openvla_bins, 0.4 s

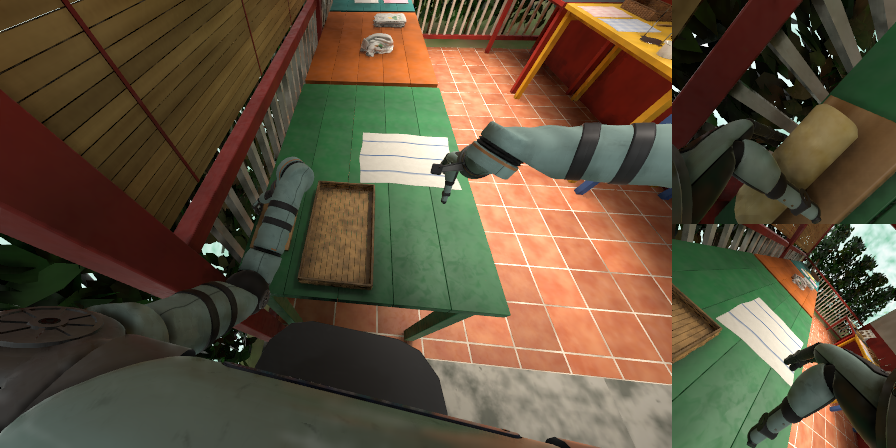R 261 -98 546, 1 55 83, 20 -82 54, 81, tips 13 -10 103, 18 89 104, 3 89 105. L -193 -39 710, 1 56 83, 99 8 -7, 81, tips 13 10 103, 18 -89 104, 3 -89 105. Base. Head 11 52. Camera 610, -2 -55 -83

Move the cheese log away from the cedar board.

128 128 128 128 128 128 255 128 128 128 128 128 128 128 128 128 128 131 133 128 128 128 255 128 126 129 128 130 129 128 130 128 128 128 128 128 128
